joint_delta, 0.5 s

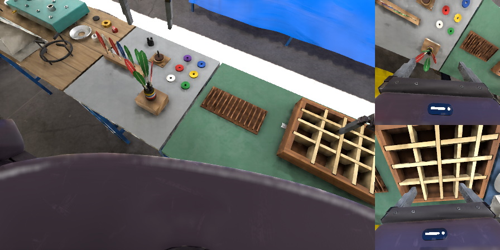R joints 93 88 -99 90 -83 0 114, 393 -536 155, 1 0 -100, -37 -93 0, 110. L joints 130 23 -126 75 -83 40 133, 564 196 365, 0 0 -100, 0 -100 0, 110. Torso joints 817. Base. Camera 116 8 660, 42 7 -91, 17 -99 0

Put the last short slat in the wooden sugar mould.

R666513347530485501516500 L498501499503505498504500 T503 B500500500
